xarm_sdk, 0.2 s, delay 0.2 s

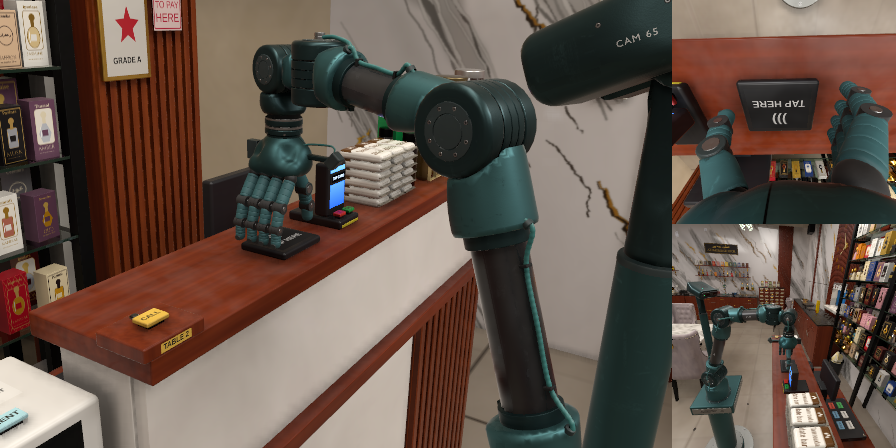R 500 -145 47, 0 0 -100, 0 100 0, 124, tips 0 -72 144, 35 70 147, 12 70 147, -12 70 147, -35 70 147. Camera -76 679 386, 47 -82 -32, -86 -51 3
arm.set_servo_cartesian([500.2, -145.0, 47.1, -180.0, 0.0, 179.9])
arm.set_gripper_position(834)
arm.move_thumb(0.0, -72.4, 144.2)
arm.move_index(34.5, 69.6, 146.7)
arm.move_middle(11.5, 69.6, 146.7)
arm.move_ring(-11.5, 69.6, 146.7)
arm.move_little(-34.5, 69.6, 146.7)

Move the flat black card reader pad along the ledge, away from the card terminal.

arm.set_servo_cartesian([504.8, -151.2, 47.4, -179.9, 0.1, 180.0])
arm.move_thumb(0.0, -72.5, 144.1)
arm.move_index(34.5, 69.5, 146.6)
arm.move_middle(11.5, 69.5, 146.6)
arm.move_ring(-11.5, 69.5, 146.6)
arm.move_little(-34.5, 69.5, 146.6)
